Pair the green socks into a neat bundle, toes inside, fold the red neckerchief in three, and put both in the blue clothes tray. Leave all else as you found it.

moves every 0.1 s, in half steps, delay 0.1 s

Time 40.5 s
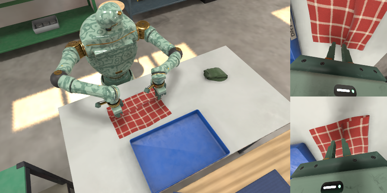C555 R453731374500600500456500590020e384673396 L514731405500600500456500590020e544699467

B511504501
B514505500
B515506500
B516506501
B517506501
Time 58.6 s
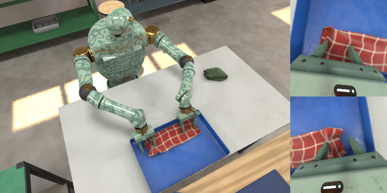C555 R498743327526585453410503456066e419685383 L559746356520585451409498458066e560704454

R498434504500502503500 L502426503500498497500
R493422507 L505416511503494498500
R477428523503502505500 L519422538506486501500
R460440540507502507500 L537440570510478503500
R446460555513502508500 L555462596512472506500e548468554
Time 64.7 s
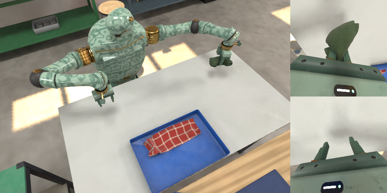C555 R435722390500600500410499457066e363664391 L620719464501600496501496400014e582687524

B501502469
B501503459
B502503450
B502504441
L500498500500502500500 B502505434
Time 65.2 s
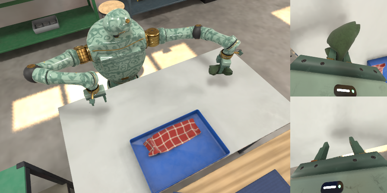C555 R422722391500600500405499468066e350664401 L614719442500600495489495401014e584687506

L498498501 B502505428
B503505423
B503505420
B503506417
B502506416
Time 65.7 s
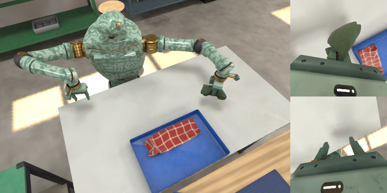C555 R393722399500600500400500494066e327664428 L593719398499600496464496407014e580687468

B502506416
B503505417
B503505421
B502505425
B502505430
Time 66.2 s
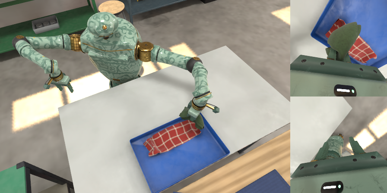C555 R365722417500600500403500524066e310664464 L555719357498600496438496422013e564687427

B502505436
B502504444
B502503453
B501503462
B501502472
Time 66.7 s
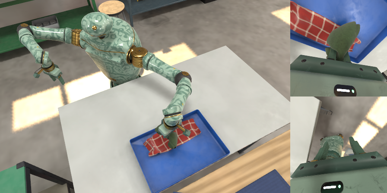C555 R348722435500600500411500545066e305664493 L521719335497600497422496438013e544687401

B500501483
B500500492
hold
hold
hold
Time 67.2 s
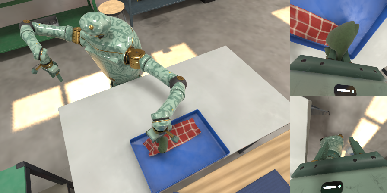C555 R344722440500600500413500550066e305664501 L511719330497600497418495442013e538687395

hold
L503498500500498500500
L513498498498486501500
L527498493497470502500
L542496490497450502500
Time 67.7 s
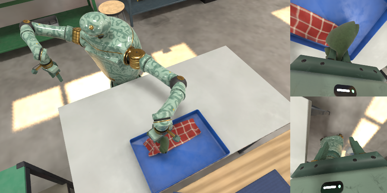C555 R344722440500600500413500550066e305664501 L513719330497600496423495436013e539687396

L552494488495438503500
L558494486492432503500
L558496486492430503500
L558496486494430502500
L557496484494430502500
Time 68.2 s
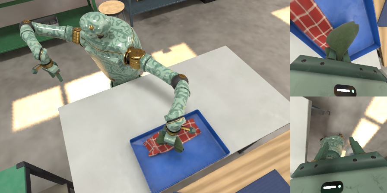C555 R345722440499600500413500550066e305664501 L527718326497600491470490405013e541687398

L557496484493430500500
L558500486492432499500
L558520481492436499500
L554544477493442497500
L540562477496460498500
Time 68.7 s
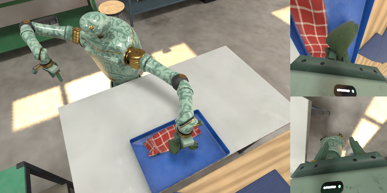C555 R345722440500600500413500550066e305664501 L542721322504599486529485406012e541687399

L526570477496480498500
L515572480497492500500
L510570483
L507564485
L505554489
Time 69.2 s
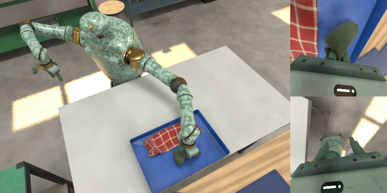C555 R345722440499600500413500550066e305664501 L547739316507599485543484411012e539690396

L503532493
hold
hold
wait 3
L498500501500498500500
hold
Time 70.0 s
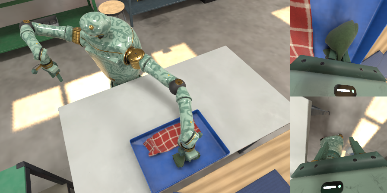C555 R345722440499600500413500550066e305664501 L548745315507599485542483411012e538692395

hold
L500498500
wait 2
L500498500500498500540
L500496500500500500540
L498492501500500500540
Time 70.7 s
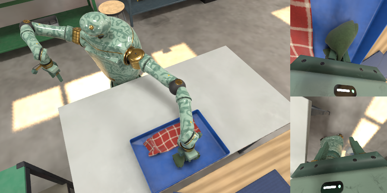C555 R345722440499600500413500550066e305664500 L548745315507599485543484411022e538692395

L500486503500500500534
L501478502
L501464504497502500500
L496448508495504496500
L495430513491508494500
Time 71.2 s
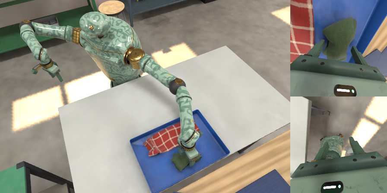C555 R345722440499600500413499550066e305664500 L547740315507599485542483411085e538691395

L493416517488512494500
L490408527486524490500
L484412533486536488500
L484432533488538486500
L487458526490534490500
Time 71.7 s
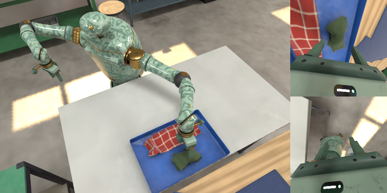C555 R345722440499600500413499550066e305664500 L545719320511595472525470408085e546688405

L491482516494522495500
L497494507
hold
hold
hold
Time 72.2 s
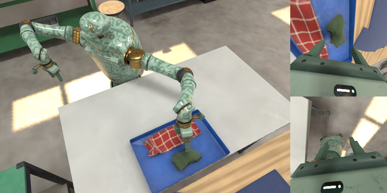C555 R345722440499600500413500550066e305664500 L543713324511593465508464407085e549687410

hold
hold
hold
hold
hold
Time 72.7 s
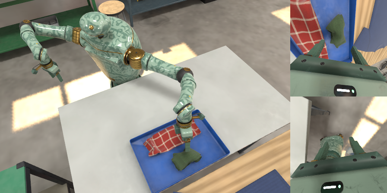C555 R345722440499600500413500550066e305664501 L543714324511593465508464407085e549687410

hold
hold
hold
hold
hold
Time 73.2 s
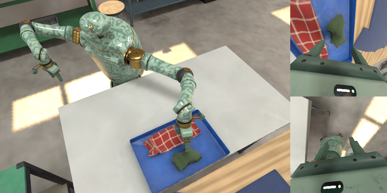C555 R345722440499600500413500550066e305664501 L543714324511593465508464407085e549687410

done
